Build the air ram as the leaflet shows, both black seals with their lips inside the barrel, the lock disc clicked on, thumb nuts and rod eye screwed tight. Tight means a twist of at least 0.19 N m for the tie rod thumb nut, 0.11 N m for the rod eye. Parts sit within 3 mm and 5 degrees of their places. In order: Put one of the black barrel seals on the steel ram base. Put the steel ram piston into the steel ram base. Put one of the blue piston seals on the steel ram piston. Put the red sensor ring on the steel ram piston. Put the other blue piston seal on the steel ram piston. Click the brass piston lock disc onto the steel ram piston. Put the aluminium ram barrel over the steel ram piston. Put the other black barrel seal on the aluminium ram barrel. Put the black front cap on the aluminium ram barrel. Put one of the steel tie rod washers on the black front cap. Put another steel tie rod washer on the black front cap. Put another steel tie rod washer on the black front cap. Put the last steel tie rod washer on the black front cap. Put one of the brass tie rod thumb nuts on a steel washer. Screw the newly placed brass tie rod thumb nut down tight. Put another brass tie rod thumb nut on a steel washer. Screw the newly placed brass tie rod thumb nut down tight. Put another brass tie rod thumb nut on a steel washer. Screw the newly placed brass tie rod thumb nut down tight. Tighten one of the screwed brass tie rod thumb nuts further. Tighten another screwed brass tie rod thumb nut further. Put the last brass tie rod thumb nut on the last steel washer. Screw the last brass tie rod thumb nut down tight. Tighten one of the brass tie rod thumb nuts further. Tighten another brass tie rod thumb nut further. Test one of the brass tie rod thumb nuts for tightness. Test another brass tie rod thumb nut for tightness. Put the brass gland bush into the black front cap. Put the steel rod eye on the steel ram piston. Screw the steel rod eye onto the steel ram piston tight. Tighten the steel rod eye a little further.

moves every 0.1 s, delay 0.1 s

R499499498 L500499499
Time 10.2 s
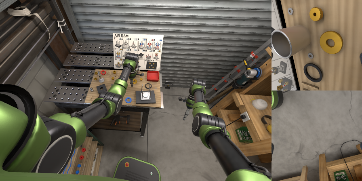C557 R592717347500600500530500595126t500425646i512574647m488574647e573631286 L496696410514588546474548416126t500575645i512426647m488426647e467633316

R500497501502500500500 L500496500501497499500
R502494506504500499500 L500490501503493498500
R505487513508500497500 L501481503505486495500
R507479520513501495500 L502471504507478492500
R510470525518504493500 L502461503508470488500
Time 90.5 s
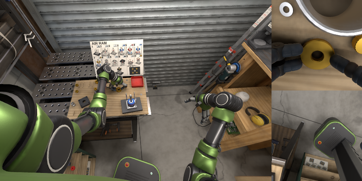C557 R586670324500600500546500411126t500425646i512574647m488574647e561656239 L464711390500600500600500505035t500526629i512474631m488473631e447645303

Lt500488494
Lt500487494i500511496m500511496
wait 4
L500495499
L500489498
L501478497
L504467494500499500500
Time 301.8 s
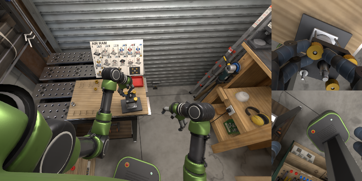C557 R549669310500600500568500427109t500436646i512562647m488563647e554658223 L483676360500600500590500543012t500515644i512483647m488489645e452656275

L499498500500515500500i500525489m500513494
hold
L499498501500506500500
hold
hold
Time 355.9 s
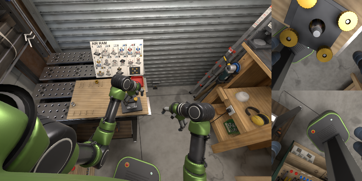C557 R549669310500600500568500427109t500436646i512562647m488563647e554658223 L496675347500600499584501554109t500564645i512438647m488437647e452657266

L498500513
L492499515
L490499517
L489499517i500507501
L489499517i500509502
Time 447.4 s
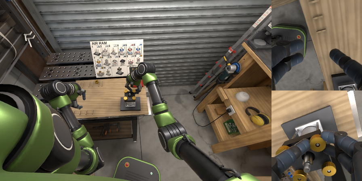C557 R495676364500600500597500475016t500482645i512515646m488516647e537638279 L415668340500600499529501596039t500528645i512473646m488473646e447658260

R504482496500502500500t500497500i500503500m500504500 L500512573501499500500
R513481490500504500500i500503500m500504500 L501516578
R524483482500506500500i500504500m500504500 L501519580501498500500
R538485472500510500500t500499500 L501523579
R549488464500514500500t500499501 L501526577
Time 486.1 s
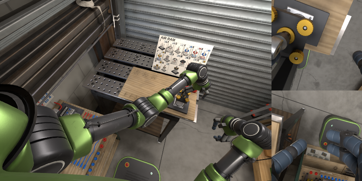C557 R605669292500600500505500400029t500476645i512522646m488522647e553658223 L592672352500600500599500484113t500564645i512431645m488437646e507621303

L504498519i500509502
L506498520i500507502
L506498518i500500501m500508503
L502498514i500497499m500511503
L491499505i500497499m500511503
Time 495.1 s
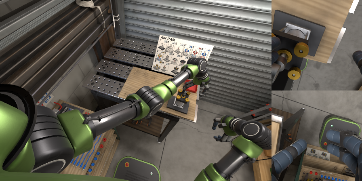C557 R605669292500600500505500400029t500476645i512522646m488522647e552658223 L594671360500600499599500484109t500564645i512439647m488436647e510612308

L477499482m500499500
L481499473m500497499
L489499476
hold
L499499496
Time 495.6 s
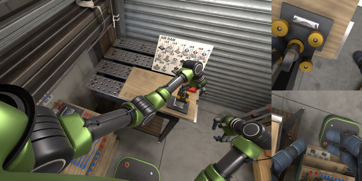C557 R605669292500600500505500400029t500476645i512522646m488522647e552658223 L587671354500600500599500484109t500564645i512437647m488437647e503625302

hold
hold
hold
L492496500500506500500
L486494501500512500500
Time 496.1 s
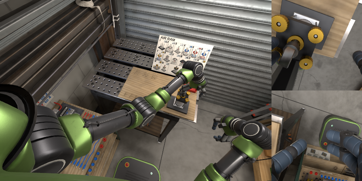C557 R605669292500600500505500400029t500476645i512522646m488522647e552658222 L587671353500600500599500484110t500564645i512437647m488437646e503625302

L480491502500519500500
L478490503500521500500
L480491503499519500500
L484492502499515500500
hold
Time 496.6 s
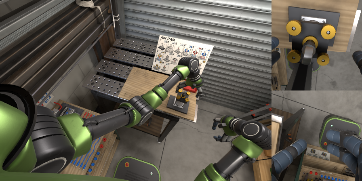C557 R605669292500600500505500400029t500476645i512522646m488522647e552658223 L580668355500600500592500461110t500564645i512437647m488437646e500626304

L495497499500504500500
hold
hold
hold
L498499499500502500500t500495500i500504500m500505500
L498499499500505500500
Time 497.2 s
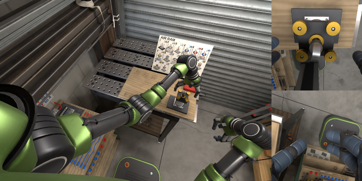C557 R605669292500600500505500400029t500476645i512522646m488522647e552658223 L578667355500600500589500454109t500564645i512437647m488437646e500625305

L497499498500506500500t500495500i500504500m500505500
L498499498500505500500t500495500i500504500m500505500
Lt500495500i500504500m500506500
Lt500495500i500504500m500506500
Lt500495500i500504500m500506500
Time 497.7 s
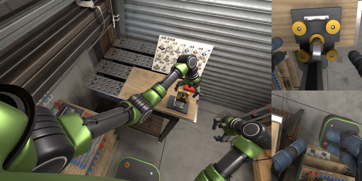C557 R605669292500600500505500400029t500476645i512522646m488522647e552658223 L578667355500600500586500448095t500556645i512443647m488445646e500624305

Lt500495500i500504500m500506500
Lt500495500i500504500m500506500
Lt500495500i500504500m500506500
Lt500495500i500504500m500505500
Lt500495500i500504500m500505500
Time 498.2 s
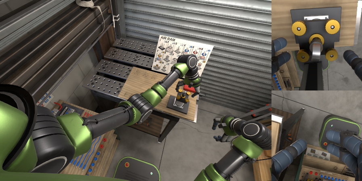C557 R605669292500600500505500400029t500476645i512522646m488522647e552658223 L578667355500600500585500448080t500549645i512449647m488454646e500624305

Lt500495500i500505500m500505500
L498499499500501500500t500495500i500505500m500505500
L498499499500503500500t500495500i500505500m500505500
L498499499500506500500t500495500i500505500m500505500
L498499499500509500500t500495500i500505500m500505500
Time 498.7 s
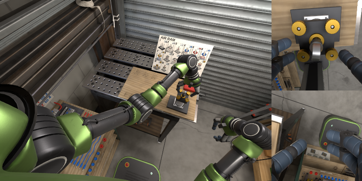C557 R605669292500600500505500400029t500476645i512522646m488522647e552658223 L578667355500600500585500447066t500541645i512456647m488461646e500624306

L498499500500513500500t500495500i500505500m500505500
L499499500500516500500t500495500i500505500m500505500
L498500499500517500500t500495500i500505500m500505500
L499499499500517499500t500495500i500505500m500505500
L498499499500517499500t500495500i500505500m500505500
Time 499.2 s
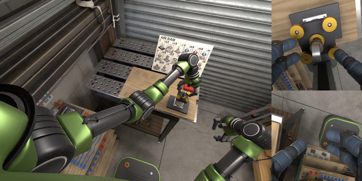C557 R605669292500600500505500400029t500476645i512522646m488522647e552658223 L578667355499600500573500432051t500534646i512463647m488468646e502621308

L498499499500517500500t500495500i500505500m500505500
L498499499500518500500t500495500i500505500m500505500
L499499499500518500500t500495500i500505500m500505500
L499498499500518500500t500495500i500505500m500505500
L498499499500517500500t500495500i500506500m500505500
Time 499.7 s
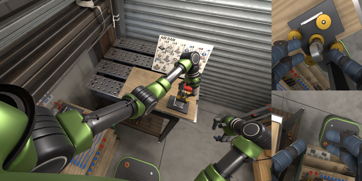C557 R605669292500600500505500400029t500476645i512522646m488522647e552658223 L578668355500600500553500415036t500526646i512470647m488475646e505615310

L498499499500517500500t500495500i500506500m500505500
L498499498500518500500t500495500i500506500m500505500
L498498498500519500500t500495500i500506500m500505500
L498498499500516500500t500495500i500506500m500505500
L498499499500510500500t500499500i500506500m500505500
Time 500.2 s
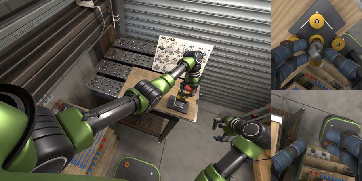C557 R605669292500600500505500400029t500476645i512522646m488522647e552658223 L578668355500600500529500404021t500519646i512478647m488483646e509608313

L498499499t500501500i500506500m500505500
Li500506500m500505500
Li500506500m500505500
Li500501499m500505500
Lm500505500
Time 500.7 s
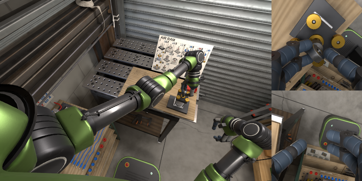C557 R605669292500600500505500400029t500476645i512522646m488522647e552658223 L578668355500600500520500402014t500519646i512485648m488490647e510604314

Li500496499m500491500
Lt500509499i500487499m500481500
Lt500518499i500478499m500475500
Lt500515499i500484500m500482500
Lt500507500i500493500
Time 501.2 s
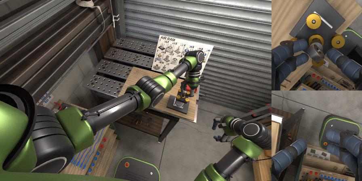C557 R605669292500600500505500400029t500476645i512522646m488522647e552658223 L578668355500600500520500402035t500527645i512474646m488477647e510604314

hold
hold
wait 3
L498498498
hold
hold
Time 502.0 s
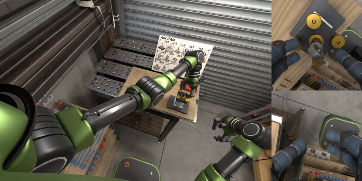C557 R605669292500600500505500400029t500476645i512522646m488522647e552658223 L578667355500600500520500402051t500535645i512467646m488467647e510604314

hold
L498499498500492500500
L498499499500484500500
L497500499500474500500
L497499499500468500500
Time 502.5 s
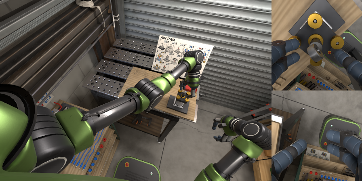C557 R605669292500600500505500400029t500476645i512522646m488522647e552658223 L578667355499600500531500405051t500535645i512467646m488467647e509607313

L497500499500464500500
L498499499500463499500
L499499499500463499500
L498499499500465499500
L498499499500471499500
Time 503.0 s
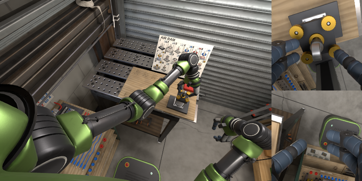C557 R605669292500600500505500400029t500476645i512522646m488522647e552658223 L578667355500600500575500434051t500535645i512467646m488467647e503620308

L498499499500479499500
L499499499501488500500
hold
hold
hold
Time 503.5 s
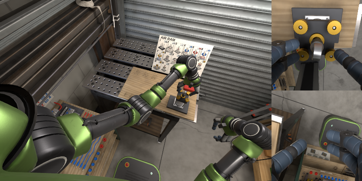C557 R605669292500600500505500400029t500476645i512522646m488522647e552658223 L578667355500600500589500454051t500535645i512467646m488467647e499626305

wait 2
L498499499500502500500t500495500i500504500m500505500
L499499499500505500500
L499499499500507500500t500495500i500504500m500505500
Lt500495500i500504500m500505500
Lt500495500i500504500m500505500
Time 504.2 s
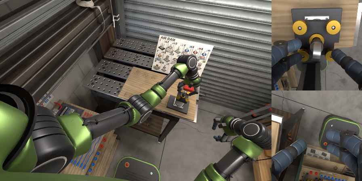C557 R605669292500600500505500400029t500476645i512522646m488522647e552658223 L578667355500600500587500450042t500530645i512470646m488471647e500625305

Lt500495500i500504500m500505500
Lt500495500i500504500m500505500
Lt500495500i500504500m500505500
Lt500495500i500504500m500505500
L499499499500501500500t500495500i500504500m500505500
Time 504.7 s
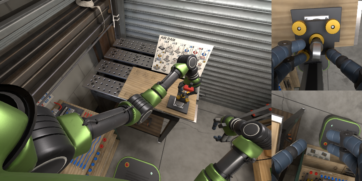C557 R605669292500600500505500400029t500476645i512522646m488522647e552658223 L578667355500600500586500448026t500522645i512477646m488479647e500625305

L499499499500503500500t500495500i500504500m500505500
L499499499500506499500t500495500i500504500m500505500
L498499499500509499500t500495500i500504500m500505500
L498499499500513500500t500495500i500504500m500505500
L498499499500516500500t500495500i500504500m500506500
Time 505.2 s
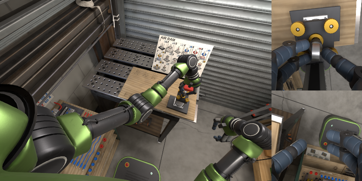C557 R605669292500600500505500400029t500476645i512522646m488522647e552658223 L578667355500600500582500443014t500515645i512482646m488486647e500624306

L498499499500517500500t500495500i500504500m500503500
L498502499500517500500t500500499i500501500m500500499
L498505499500517500500t500490495i500507497m500508496
L498507499500518500500t500481490i500515494m500516493
L498506499500518500500t500477488i500519492m500518492
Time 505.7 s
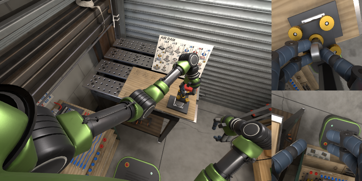C557 R605669292500600500505500400029t500476645i512522646m488522647e552658223 L578668355500600500566500425008t500512645i512484646m488489646e503619308

L498506499499518500500t500476487i500520492m500520491
L497507498499517501500t500479488i500518492
L497508498500517501500
L497508498500518501500t500480489
L497509498500516500500
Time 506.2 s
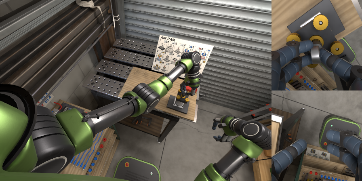C557 R605669292500600500505500400029t500476645i512522646m488522647e552658223 L578668355500600500545500411003t500508643i512486645m488490646e507612312

L497509498499512500500
L499500500500499500500
L499500500500495500500
hold
hold
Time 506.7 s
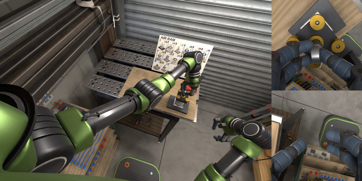C557 R605669292500600500505500400029t500476645i512522646m488522647e552658223 L578668355499600500536501407003t500508643i512487645m488490646e509608313

hold
L498499498
L498499499500500500500
hold
hold
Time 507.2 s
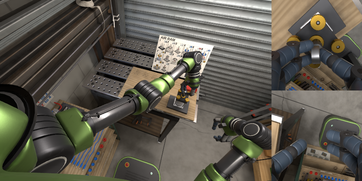C557 R605669292500600500505500400029t500476645i512522646m488522647e552658223 L578668355500600500537501407003t500508643i512487645m488490646e508609312

hold
hold
Lt500489495i500509497m500511496
Lt500501500i500501500m500501500
L499499499t500501500i500499500m500499500
Lt500502500i500497500m500497500
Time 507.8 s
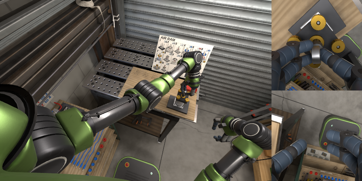C557 R605669292500600500505500400029t500476645i512522646m488522647e552658223 L578668355499600500537501407006t500511644i512486646m488489647e508609313

Lt500502500i500496500m500496500
Lt500509500i500492500m500490500
Lt500521501i500484501m500483500
Lt500522501i500484501m500483500
Lt500514501i500490500
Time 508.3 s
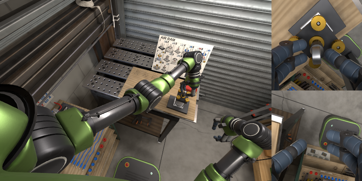C557 R605669292500600500505500400029t500476645i512522646m488522647e552658223 L578668355499600500537501407033t500525645i512474646m488476647e508609312

Li500496500
hold
hold
L498495499500498499500
L497487499500494499500
L495482499500489499500
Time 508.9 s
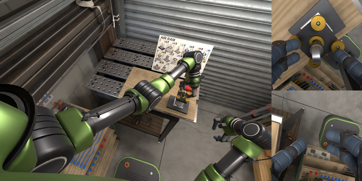C557 R605669292500600500505500400029t500476645i512522646m488522647e552658223 L578667355500600500538500407050t500534645i512467647m488467647e508609312

L494480499500483500500
L491484499500479500500
L489487499500477500500
L485491500500477500500
L482494500500476500500
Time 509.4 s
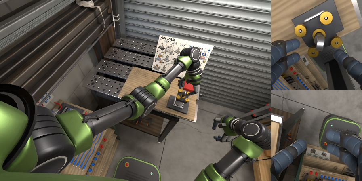C557 R605669292500600500505500400029t500476645i512522646m488522647e552658223 L575660355500600501564500423050t500534645i512467647m488467647e502619309

L477496500500476500500
L472497500500477499500
L463498501500478499500
L453500502500479500500
L446501501500482500500
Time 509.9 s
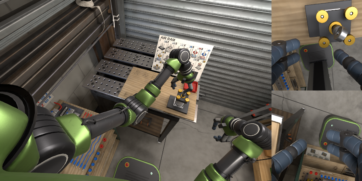C557 R605669292500600500505500400029t500476645i512522646m488522647e552658223 L564659356501600501584500446050t500534645i512467647m488467647e494629305

L445502501500487500500
L452502501500492500500
L463502501
L476501501
hold
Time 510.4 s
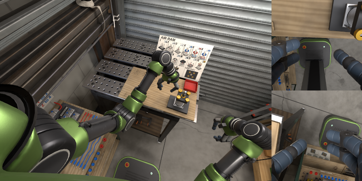C557 R605669292500600500505500400029t500476645i512522646m488522647e553658223 L545660357501600501592499460050t500534645i512467647m488467647e482640301

hold
L498499499
hold
hold
hold
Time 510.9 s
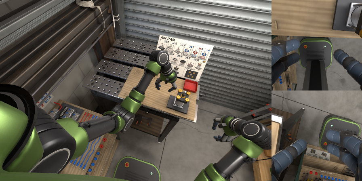C557 R605669292500600500505500400029t500476645i512522646m488522647e552658223 L543660357500600501592500460050t500534645i512467647m488467647e480640300

hold
hold
hold
hold
hold
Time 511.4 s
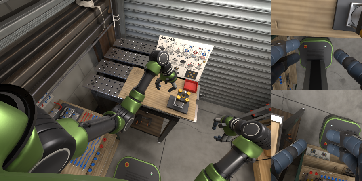C557 R605669292500600500505500400029t500476645i512522646m488522647e552658223 L543660357500600501592500460050t500534645i512467647m488467647e480640300

done
